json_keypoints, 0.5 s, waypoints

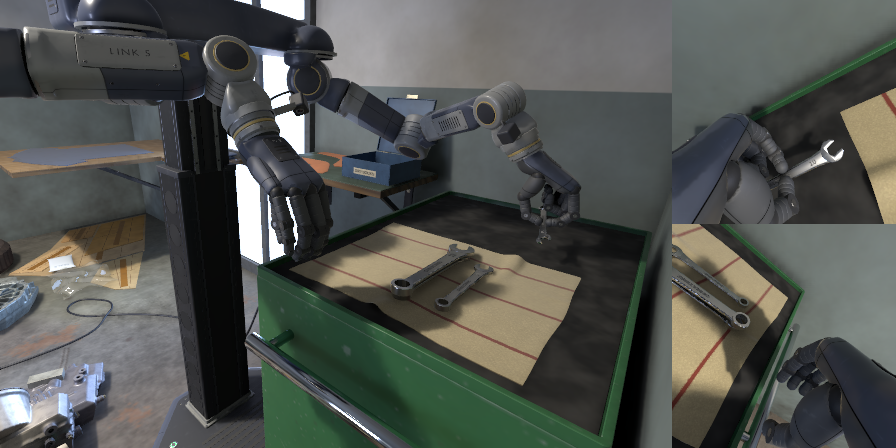R 438 -165 1042, 0 0 -100, 100 0 0, 42, tips 15 18 124, 21 75 125, 4 75 125, -13 75 122, -28 78 110. L 647 254 1007, 0 0 -100, -97 -25 0, 0, tips 17 -34 108, 19 -53 107, 7 -45 64, -10 -43 57, -22 -42 52. Base. Camera 771 -475 1233, -61 71 -34, 75 66 3
{"right": {"points": [437.3, -165.5, 1161.6, 406.4, -165.1, 1041.6, 468.7, -165.3, 1041.7], "thumb": [14.8, 18.0, 124.2], "index": [21.0, 75.5, 125.4], "middle": [4.0, 75.2, 125.4], "ring": [-12.5, 75.4, 121.9], "little": [-27.8, 77.7, 109.5]}, "left": {"points": [647.2, 253.4, 1127.1, 637.5, 251.3, 1007.1, 656.9, 256.2, 1007.1], "thumb": [17.1, -34.3, 107.7], "index": [19.1, -52.8, 107.1], "middle": [6.5, -45.1, 64.4], "ring": [-10.2, -42.6, 57.0], "little": [-21.9, -41.5, 51.9]}, "base": [0.0, 0.0, 0.000]}

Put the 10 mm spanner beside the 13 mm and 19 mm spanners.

{"right": {"points": [437.3, -165.9, 1161.6, 406.5, -165.4, 1041.5, 468.7, -165.5, 1041.7], "thumb": [14.9, 17.9, 124.2], "index": [21.0, 74.8, 125.3], "middle": [4.0, 75.3, 125.4], "ring": [-12.5, 74.8, 121.8], "little": [-27.7, 77.9, 109.5]}, "left": {"points": [630.1, 158.7, 1127.5, 620.3, 157.3, 1007.5, 640.0, 160.6, 1007.6], "thumb": [18.1, -44.3, 102.2], "index": [19.9, -47.2, 103.9], "middle": [6.5, -45.2, 63.6], "ring": [-10.5, -42.8, 55.6], "little": [-21.6, -41.4, 51.9]}, "base": [0.0, -0.1, 0.000]}
